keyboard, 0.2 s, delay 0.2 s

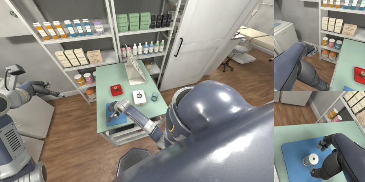R -175 677 313, 0 100 0, -82 0 58, 56, tips 15 11 124, 24 82 125, 6 82 125, -10 40 66, -21 39 59. L -403 349 281, 29 81 51, 84 4 -54, 96, tips 15 12 123, 21 -106 124, 4 -106 125, -13 -107 122, -28 -104 102. Base. Head -36 52. Camera 760, 0 79 62, 100 0 0

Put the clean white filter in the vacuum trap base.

R> f13 x7 thumb 0 1 0 index 0 -1 0 middle 0 -1 0
